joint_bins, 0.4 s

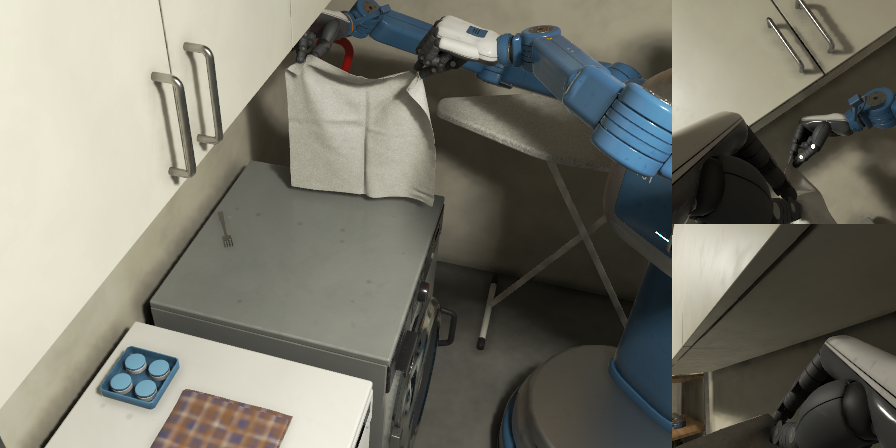R joints -25 69 51 94 135 -38 -14, 650 -694 1250, 65 66 -38, 69 -31 65, 0, tips 18 56 177, 23 74 179, 9 64 89, -14 61 80, -31 59 73. L joints 121 -11 -88 107 36 -62 100, 448 -488 1274, 39 -52 -76, -50 57 -65, 0, tips 21 -54 178, 24 -73 178, 9 -64 89, -14 -61 79, -31 -59 72. Torso joints 323. Camera 1300 740 2044, -35 -68 -64, -89 46 0

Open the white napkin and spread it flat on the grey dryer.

128 131 121 131 125 135 127 0 128 128 128 128 128 128 128 128 128 128 128 128 128 128 128 124 134 125 131 131 132 124 0 128 128 128 128 128 128 128 128 128 128 128 128 128 128 128 128
